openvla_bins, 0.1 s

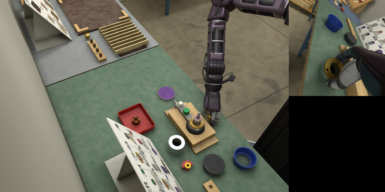R 278 78 1015, 0 63 78, -4 78 -63, 47, tips 13 12 105, 20 77 107, 5 66 106, -8 34 48, -18 33 44. Base. Camera 861, 0 -63 -78

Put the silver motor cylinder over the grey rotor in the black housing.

128 127 127 128 128 128 102 128 129 128 128 127 128 128 127 128 128 128 128 128 128 128 128 128 128
